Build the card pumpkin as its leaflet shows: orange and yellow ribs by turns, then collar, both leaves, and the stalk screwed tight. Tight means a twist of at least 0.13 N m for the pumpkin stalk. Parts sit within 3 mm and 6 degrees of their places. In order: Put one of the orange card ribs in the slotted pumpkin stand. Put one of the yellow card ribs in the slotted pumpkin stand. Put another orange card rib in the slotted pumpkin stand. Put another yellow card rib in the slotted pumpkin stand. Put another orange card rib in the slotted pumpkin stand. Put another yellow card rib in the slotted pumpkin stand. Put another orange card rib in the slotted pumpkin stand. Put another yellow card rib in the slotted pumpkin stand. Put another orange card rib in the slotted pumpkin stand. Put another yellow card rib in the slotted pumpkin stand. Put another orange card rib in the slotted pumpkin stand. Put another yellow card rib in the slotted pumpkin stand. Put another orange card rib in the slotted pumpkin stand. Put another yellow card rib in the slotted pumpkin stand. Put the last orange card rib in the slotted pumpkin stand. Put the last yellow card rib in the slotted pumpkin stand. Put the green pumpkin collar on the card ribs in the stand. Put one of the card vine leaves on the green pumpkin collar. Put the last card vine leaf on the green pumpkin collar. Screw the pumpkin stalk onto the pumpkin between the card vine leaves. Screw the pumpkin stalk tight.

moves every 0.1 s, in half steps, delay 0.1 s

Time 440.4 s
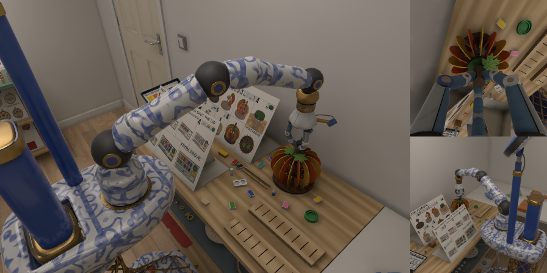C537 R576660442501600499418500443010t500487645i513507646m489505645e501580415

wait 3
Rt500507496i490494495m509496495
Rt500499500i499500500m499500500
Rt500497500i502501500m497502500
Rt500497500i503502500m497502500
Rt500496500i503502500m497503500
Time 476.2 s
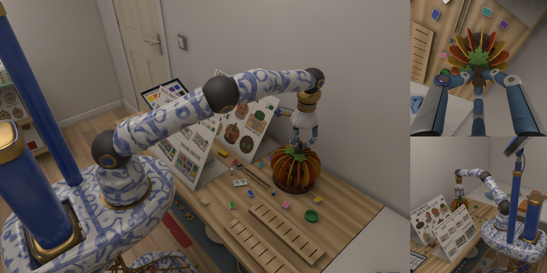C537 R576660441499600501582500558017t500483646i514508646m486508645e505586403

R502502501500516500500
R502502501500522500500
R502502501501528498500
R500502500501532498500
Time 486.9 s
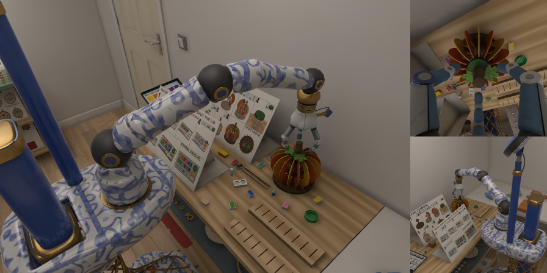C537 R576660441501600500483500401076t500454646i540523647m460523646e502581411

R500500500501398498500e503504485
R500500500500400500500e503506485
R500498500500400500500
R501498498500400500500
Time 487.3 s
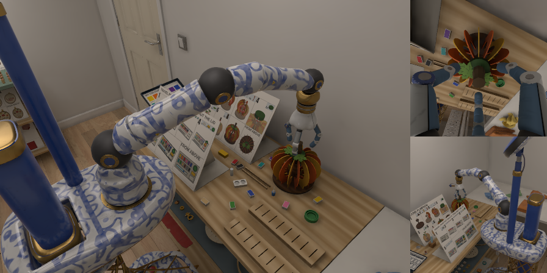C537 R575660441501600501557500418076t500454646i540523647m460523646e503582408

R501500498500398500500
R500500500500406500500
R500500500500422500500
R500500500500440500500
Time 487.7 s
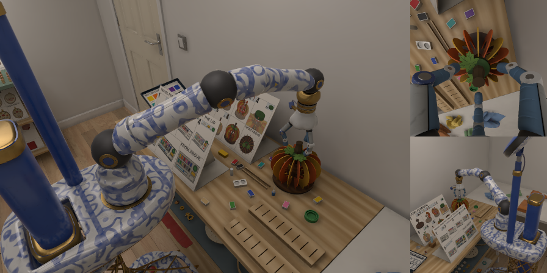C537 R575660441501600501598500480076t500454646i540523647m460523646e504583405

R500500500500458500500
R499502502500466500500
R500506503500468500500
R502508504500468500500
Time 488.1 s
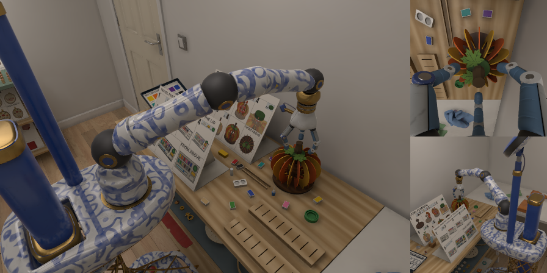C537 R575661441500600502599499517076t500454646i540523647m460523646e504584404

R500508503499468502500
R500508503500470500500e506514495
R502510504500472500500e507514493
R502512501500476500500e505510496
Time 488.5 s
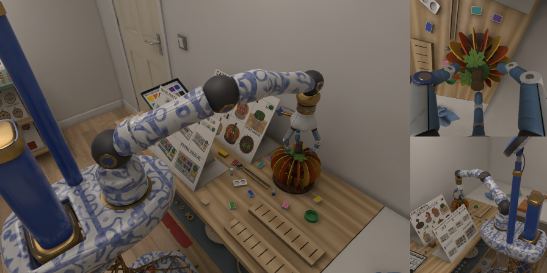C537 R576662442500600501591500541076t500454646i540523647m460523646e505586404

R502512501500480500500
R500512500500484500500
R500516500
R500514500500498500500
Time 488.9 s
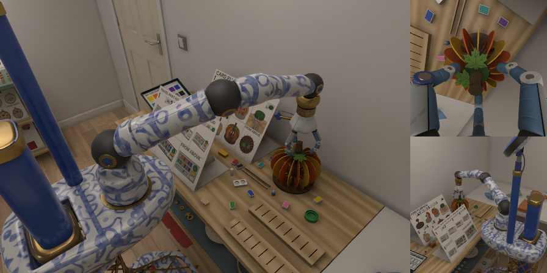C537 R576665442499600501584500555076t500454646i540523647m460523646e506588403

R500508500
hold
hold
hold
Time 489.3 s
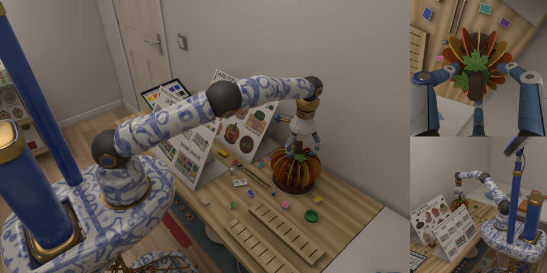C537 R576667442499600501583500556076t500454646i540523647m460523646e507589403

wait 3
R500500500500494500500
R499500502500486500500
R499500502500480500500
R499498502500476500500
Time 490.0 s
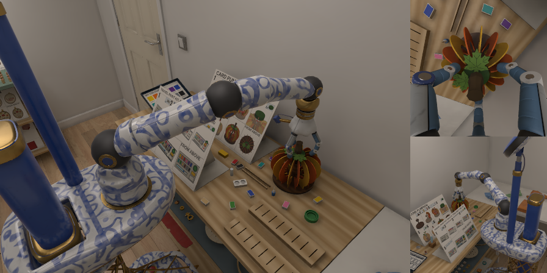C537 R576667442499600501579500561076t500454646i540523647m460523646e507589403

R497498500500476500500
R498500499500476500500
R500500500500476500500
R500500500500476500500
